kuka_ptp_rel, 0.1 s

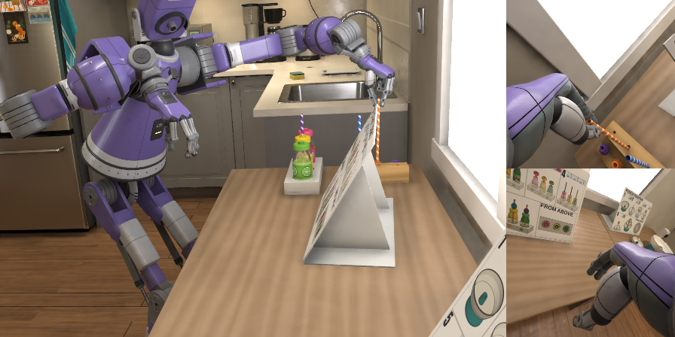R joints 70 80 -24 142 -115 94 -114, 405 -289 227, -1 0 -100, 97 -24 -1, 67, tips 15 6 125, 24 88 126, 7 88 125, -10 40 66. L joints 133 54 -98 85 73 -67 44, 639 309 241, 0 0 -100, -99 -16 0, 0, tips 15 -35 124, 17 -53 126, 7 -45 63, -10 -43 56. Torso joints 401. Base. Camera 1312 -1229 548, -57 77 -28, 81 58 -6

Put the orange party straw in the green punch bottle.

R: GRIP(66.9)
L: PTP_REL {A1 0.32, A2 0.03, A3 0.25, A4 -0.01, A5 0.22, A6 -0.49, A7 -0.22}
